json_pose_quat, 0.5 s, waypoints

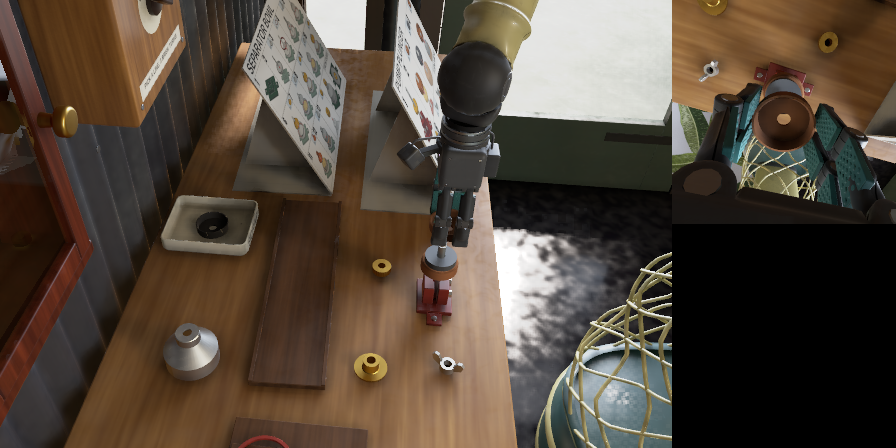R 637 99 950, 0 1 -100, -8 -100 -1, 54. Base. Camera 801 801 1585, 0 -74 -68, -100 -1 1
{"arm": {"position": [0.637, 0.099, 0.950], "rotation": [0.003, -0.999, 0.039, -0.002], "gripper": 0.054}, "base": [0.000, 0.000, 0.000]}

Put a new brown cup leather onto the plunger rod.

{"arm": {"position": [0.641, 0.101, 0.924], "rotation": [0.002, -0.999, 0.038, -0.001], "gripper": 0.047}}
